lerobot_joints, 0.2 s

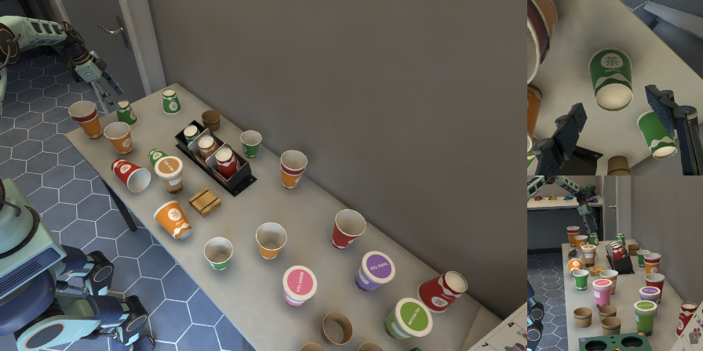R joints -51 61 -4 57 -19 61 -85, 535 441 121, 27 -20 -94, 60 80 0, 84. Torso joints 405. Base. Camera 175 -659 915, 49 40 -78, 69 -72 6
{"j1.pos": -51.0, "j2.pos": 61.5, "j3.pos": -3.6, "j4.pos": 57.2, "j5.pos": -19.1, "j6.pos": 61.1, "j7.pos": -84.6, "grip.pos": 61, "t1.pos": 405.1, "forward.pos": 0.0, "left.pos": 0.0, "turn_left.pos": 0.0}

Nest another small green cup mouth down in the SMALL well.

{"j1.pos": -51.7, "j2.pos": 62.7, "j3.pos": -5.7, "j4.pos": 57.6, "j5.pos": -17.2, "j6.pos": 59.2, "j7.pos": -85.2, "grip.pos": 61, "t1.pos": 406.1, "forward.pos": 0.0, "left.pos": 0.1, "turn_left.pos": 0.0}
